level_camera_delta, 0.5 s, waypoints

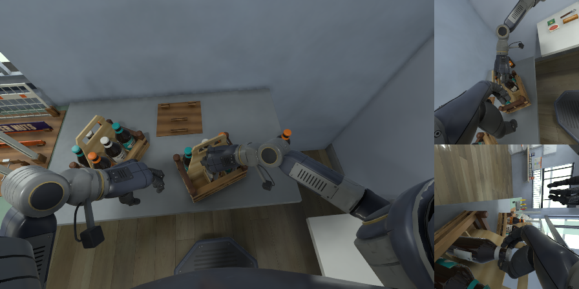R -12 643 318, -30 74 61, -90 0 -44, 19, tips 16 29 124, 25 65 126, 7 61 125, -10 43 56, -22 42 51. L -176 522 157, 0 100 -1, -79 0 -61, 42, tips 15 -18 124, 24 -75 125, 6 -75 125, -10 -41 66, -21 -40 60. Base. Head -6 60. Camera 855, 0 87 50, 100 0 0

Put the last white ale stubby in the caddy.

R501512500500500500485t503526491i497484495m499490496r500500500l500500500 L500500500500500500501t500500500i500500500m500500500r500500499l500500500 B500500500 E500500
